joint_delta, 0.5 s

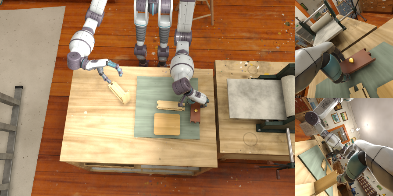R joints 13 22 7 106 105 -82 -100, 552 -176 200, 46 68 -57, -29 72 63, 82, tips 21 7 153, 30 109 155, 6 110 155. L joints 27 1 0 97 -39 -110 75, 629 339 57, 0 0 -100, 1 -100 0, 53, tips 22 -19 153, 29 -92 155, 5 -92 154. Torso joints 560. Base. Camera 1197 116 1636, -34 -5 -94, -11 99 -2

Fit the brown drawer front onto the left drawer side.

R510505502484499497495501t500500500i500500500m500499499 L506502493514494481479485t503459489i500527493m501514497 B500500500
